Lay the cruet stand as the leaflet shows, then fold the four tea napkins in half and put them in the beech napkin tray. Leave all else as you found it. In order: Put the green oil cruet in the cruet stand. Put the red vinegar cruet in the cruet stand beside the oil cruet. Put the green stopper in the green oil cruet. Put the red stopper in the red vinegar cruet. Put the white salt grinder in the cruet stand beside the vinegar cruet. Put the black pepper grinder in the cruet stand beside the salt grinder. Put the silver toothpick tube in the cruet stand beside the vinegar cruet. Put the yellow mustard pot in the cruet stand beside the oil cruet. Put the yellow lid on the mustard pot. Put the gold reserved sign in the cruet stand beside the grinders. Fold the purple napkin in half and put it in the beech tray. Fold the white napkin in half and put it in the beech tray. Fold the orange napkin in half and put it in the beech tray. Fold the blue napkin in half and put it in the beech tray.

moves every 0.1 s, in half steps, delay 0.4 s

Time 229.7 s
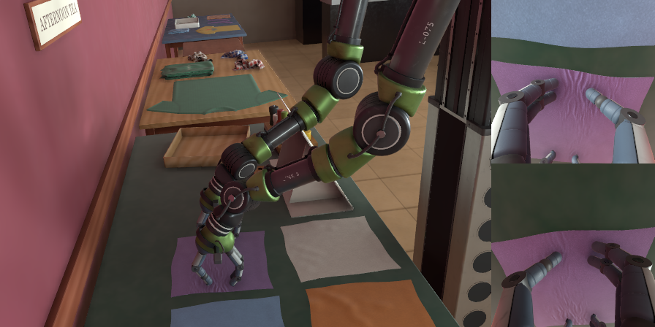C525 R471680521501600500600499502032t500479642i512534646m488524645e557581549 L472680475501600500400501496044t500530645i512470646m488467646e559578455

Rt500508498i500493499m500494499 Lt500484496i500512498m500513498
Rt500511497i500491498m500491498 Lt500474491i500520495m500521495
Rt500510497i500490498m500490498 Lt500481494i500518496m500519496
Rt500494502i500493501m500503501 Lt500493499i500509499m500511499
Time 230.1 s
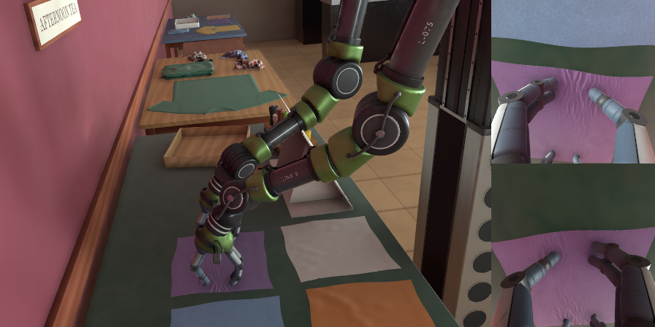C525 R470680521501600500600499502044t500471645i512535647m488529646e556581549 L471680475501600500400501496047t500532646i512469647m488466647e558578455

Ri500492501 Lt500518506i500488503m500489503
Ri500491501 Lm500485504
Ri500489500 Li500487503m500484504
Rt500496501i500489500m500501500 Lt500508502i500491502m500487503
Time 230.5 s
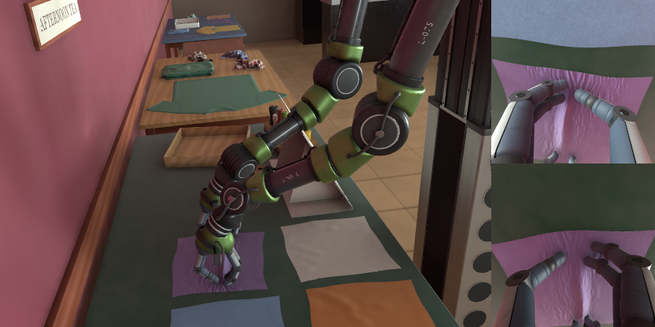C525 R470680521501600500600499502031t500480643i512534646m488522645e557581549 L471681475500600500400500496008t500510639i512487643m488483643e558578455

Rt500498500i500488499 Li500493502m500488502
Rt500499500i500487499 Lt500501500i500494501
Ri500486499 Li500494501m500490501
Ri500485498
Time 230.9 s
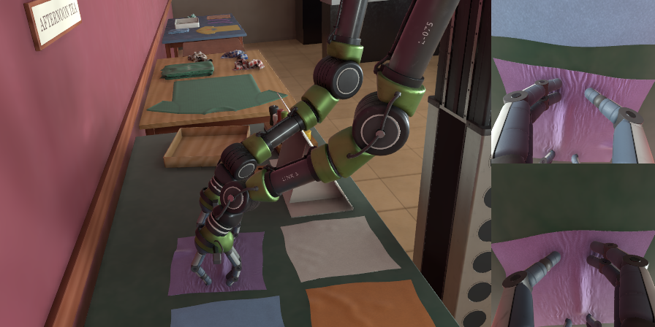C525 R470680521501600501600499502042t500472646i512533647m488528647e557581549 L471680475500600500400500496037t500528645i512474646m488474646e558578455

Ri500485498
Ri500484498
Ri500484498 Lm500495501
Rt500502500i500492499m500499500 Lt500498501i500500501m500502501
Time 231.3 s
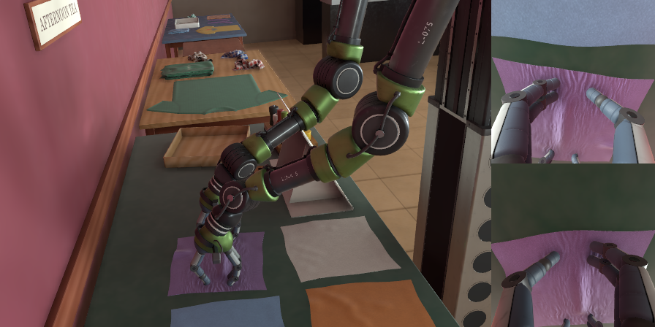C525 R471680521501600501600499502043t500471645i512533647m488528647e557581549 L471680475500600500400500496041t500529645i512472646m488470647e558578455

Rt500511497i500489497m500492498 Lt500495499i500503499m500503499
Rt500520494i500484496m500485496 Lt500499500i500501500m500501500
Rt500521492i500480495m500483495 Lt500496499i500502499m500503499
Rt500493502i500500501m500505501 Lt500489497i500508498m500509498
Rt500485505m500510503 Lt500481494i500514497m500515497
Ri500509503m500513504 Lt500482494i500513497m500514497
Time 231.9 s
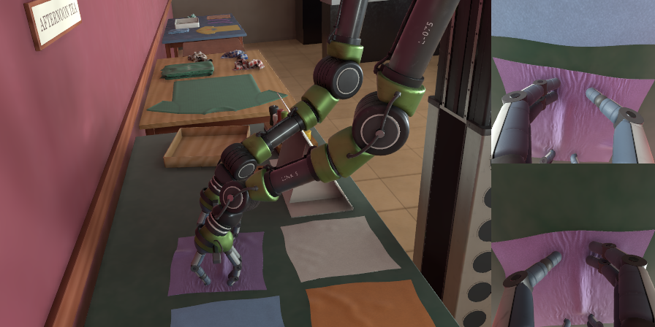C525 R470680521501600500600499502026t500480643i512526645m488521645e556581549 L471680475500600500400500496039t500528645i512473646m488470646e558578455

Ri500509503 Lt500508503i500495502m500500502
Rt500495501i500508502m500507502 Lt500515505m500494503
Rt500495501i500508502 Li500489503
Rt500495501i500509502m500507502 Lt500508502i500492502m500492502
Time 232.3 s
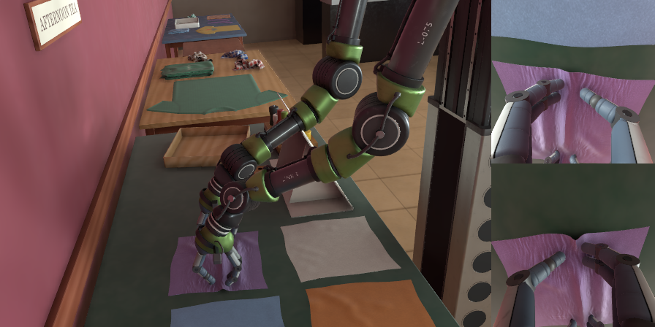C525 R470680521500600500600500502026t500478644i512521645m488521645e556581549 L471681475500600500400500496018t500515642i512482644m488478645e559578455

Lt500506501i500493501
R502500501t500500501i500508502m500507502 L502500501i500493501m500492501
Rt500501500 Lt500505501i500493501
Lt500505501i500494502m500493502
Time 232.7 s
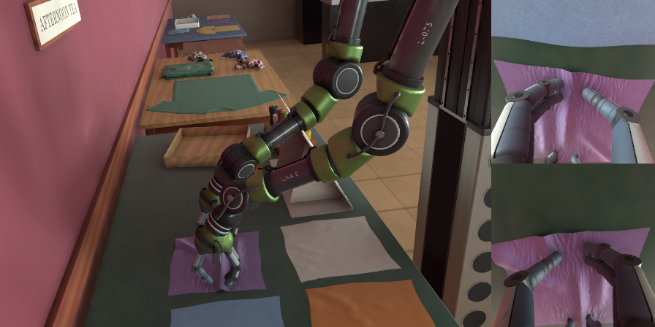C525 R469680521500600500600500503035t500472645i512524646m488524646e557581549 L471680475500600500400500496029t500524645i512477646m488478646e559578455

Ri500506501
Ri500505501 Lt500502500m500496501
Rm500504500 Lt500498500
R506500500t500499500m500505500 Li500498501m500498501
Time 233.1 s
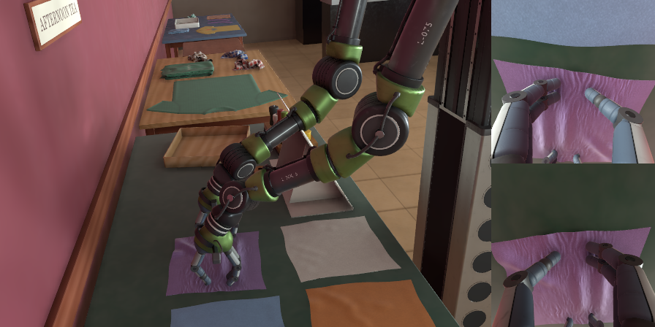C525 R469680521500600500600500503038t500472646i512527647m488527647e556581549 L470680475500600500400500496038t500527645i512473646m488473647e559578455

R506494500 L504496499
R506488500t500498500i500506500m500505500 L506488500t500502499i500495500m500495500
R504480501t500490499i500515499m500509499 L504480499t500511500i500485500m500485500
R502478501t500482500i500518499m500515500 L502476501t500519500i500480499m500480499
R502482501t500475500i500520499m500521500 L502482501t500525500i500477499m500478499
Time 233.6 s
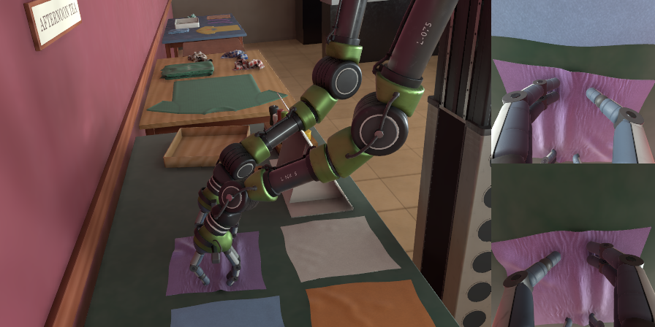C525 R469680521500600500600500503039t500472646i512528647m488529647e556581549 L470680475500600500400500496039t500528646i512472647m488472647e558578455

Rt500473500i500522500m500524500 L502490499t500527500i500476499m500477499
Rt500474500i500519500m500526499 Lt500527500i500475500m500480500
Rt500478499i500516500m500521499 Lt500519500i500483500m500483500
R502498501i500512499m500513499 L502498501t500511500i500489500m500489500
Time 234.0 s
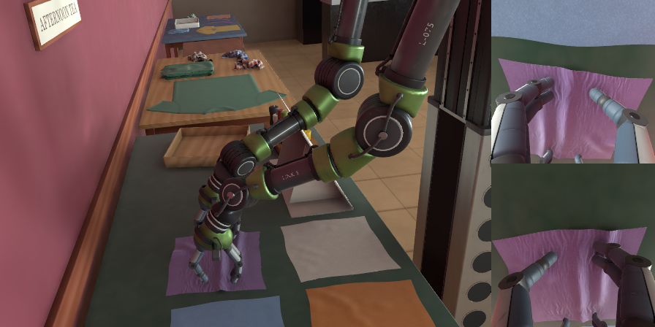C525 R470678521500600500600500503059t500463645i512541647m488538647e558581550 L471678475500600500400500496060t500537646i512460647m488460648e561579455

Ri500509499 Lt500505499m500492499
Li500498500
Ri500502500
R499500498 L498500499500502500500t500501500
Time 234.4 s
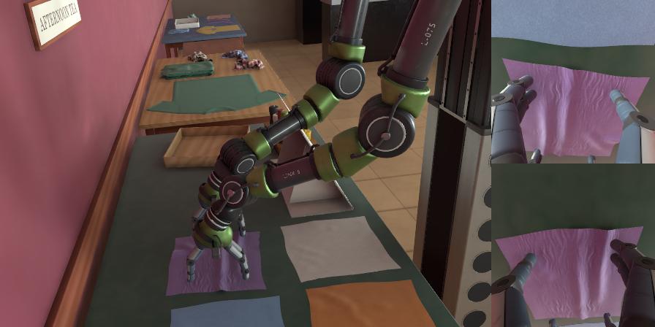C525 R470677521500600500600500502119t500431646i512565647m488568647e559581550 L471677475500600500400500496120t500570646i512431647m488434647e561579454

R493506489500502500500 L490506499500504500500
R488510484 L484510499499506502500
R491516487 L485516500
R494516492 L494516500
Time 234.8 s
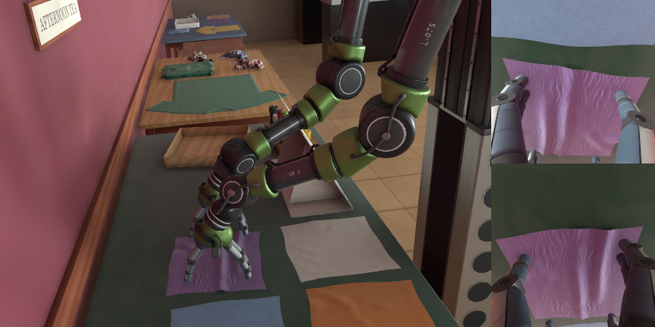C525 R470677521500600500600500502126t500424645i512574646m488574646e559581550 L471677475500600500400500496126t500575645i512426647m488426646e561579454

R499514498 L498514499500502500500
R502510501 L502510501
R504508501 L504508499
R502504501 L502504501
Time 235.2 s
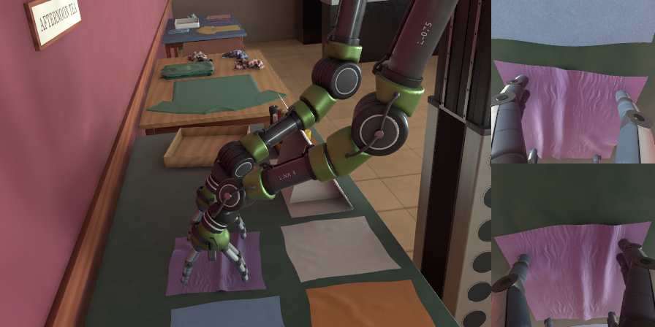C525 R468678519500600500600500502126t500424645i512574646m488574646e556581549 L468678475500600500400500499126t500575645i512426647m488426646e558578455

hold
hold
hold
R502502501
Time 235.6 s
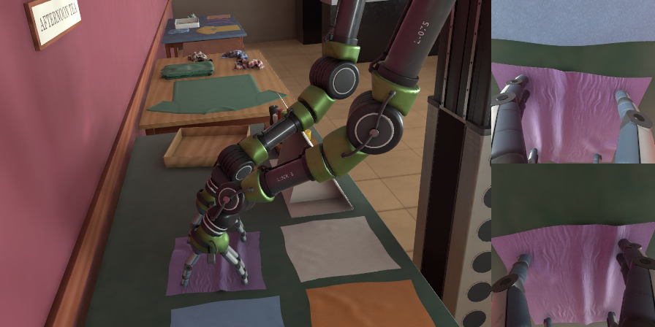C525 R468680519500600500600500502126t500424645i512574646m488574646e554580548 L468680475500600500400500499126t500575645i512426647m488426646e556578455

Rt500502501i500499501m500499501 L502502499t500498500m500501500
Rt500507503i500495502m500495502 Lt500493502i500505501m500506502
Rt500511504i500491503m500491503 Lt500487504i500510503m500510503
Rt500516505i500487504m500487504 Lt500484505i500514504m500513504
Rt500519505i500485504m500485504 Lt500483505i500514504m500514504
R504506501t500527504i500479504m500479504 Lt500481504i500515504m500514503
Rt500526503i500480504m500480503 Lt500480503i500516503m500515503
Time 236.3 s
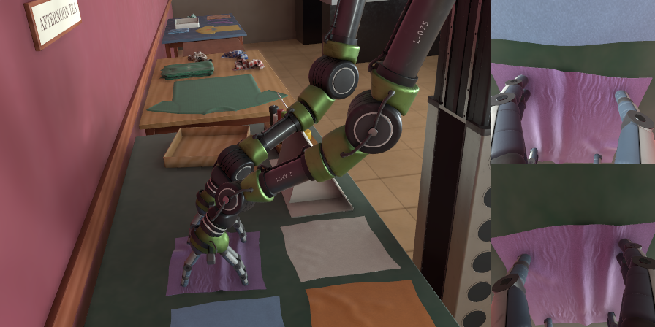C525 R468680519500600500600500502126t500426646i512574647m488574647e554580548 L468680475500600500400500499126t500574646i512426647m488427647e556577456

Rt500524501i500481502m500481502 L504508499t500478501i500519502m500518502
Rt500519499i500483501m500483501 Lt500479501i500518502m500518502
Rt500516498i500484500m500486500 Lt500481499i500517501m500516500
Ri500485499m500486499 Lt500484498i500515500m500515500
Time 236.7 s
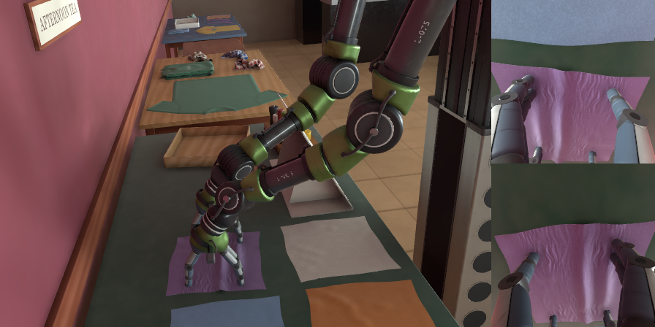C525 R468680519500600500600500502107t500439650i512564650m488564650e554580548 L468680475499600500400499499108t500561650i512435649m488436649e556577456

Rt500506498i500488499m500489499 Lt500486497i500514499m500514499
Rt500501497i500492498m500493498 Lt500492497i500512498m500511498
Rt500495499i500498499m500499499 Lt500497497m500509497
Rt500484499i500507499m500508499 Lt500493496i500515496m500515496
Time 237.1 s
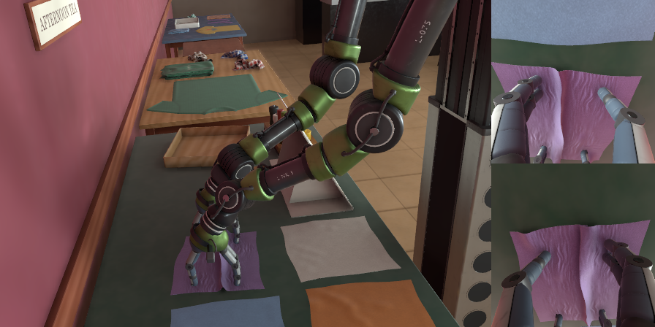C525 R468679519500600500600500502078t500458650i512554650m488552650e554580548 L468679475499600500400499499083t500547651i512445651m488447651e555577456

Rt500477498i500512498m500513498 Lt500496498i500513498m500511498
Rt500476498i500513498m500514498
Rt500483497i500513498m500514498 Lt500498500i500511500m500504500
Rt500494499m500515498 Lt500499500m500502500
